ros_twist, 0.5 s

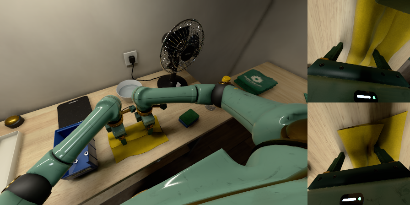R 407 -126 17, -1 0 -100, -100 0 1, 89. L 412 1 17, 0 0 -100, -100 -1 0, 91. Base. Head -25 50. Camera 115 -33 555, 58 -27 -77, -42 -91 0

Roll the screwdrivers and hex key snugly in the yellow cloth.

right_twist: {linear: {x: 0.021, y: 0.000, z: 0.000}, angular: {x: -0.01, y: -0.01, z: 0.00}}
right_gripper: {position: 0.075}
left_twist: {linear: {x: 0.019, y: 0.000, z: 0.000}, angular: {x: 0.00, y: 0.00, z: 0.00}}
left_gripper: {position: 0.076}
cmd_vel: {linear: {x: 0.000, y: 0.000}, angular: {z: 0.000}}
head: {pan: 0.00, tilt: 0.00}
